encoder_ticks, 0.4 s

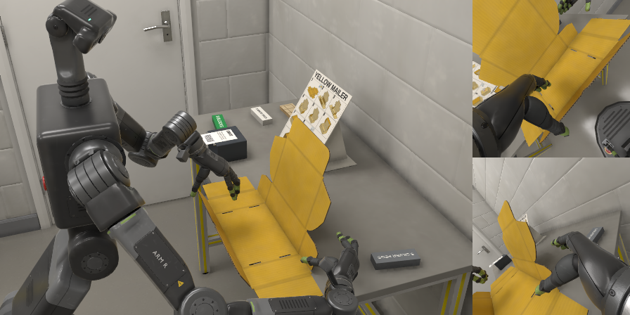R joints 30 36 -21 57 131 -67 -28, 520 -234 900, -16 95 -26, 95 22 21, 96, tips 15 -12 123, 20 102 125, 4 106 125, -12 107 122, -28 104 102. L joints 30 23 -48 137 21 -109 45, 318 63 917, -10 3 -99, -94 31 11, 96, tips 19 11 123, 21 -106 124, 5 -107 126, -13 -107 121, -29 -104 102. Torso joints 327. Base. Camera 20 -1186 1802, 24 82 -51, 95 -30 -3
2387,2457,1805,2698,3535,1284,1733,96,15,-12,123,20,102,125,4,106,125,-12,107,122,-28,104,102,2385,2312,1496,3603,2291,804,2559,96,19,11,123,21,-106,124,5,-107,126,-13,-107,121,-29,-104,102,327,0,0,2048

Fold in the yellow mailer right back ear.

2397,2476,1779,2707,3537,1294,1725,90,15,-7,124,22,100,126,4,102,125,-12,97,122,-28,99,106,2379,2318,1493,3603,2282,815,2559,90,15,4,124,21,-99,126,4,-102,126,-12,-101,122,-28,-101,104,327,0,0,2048
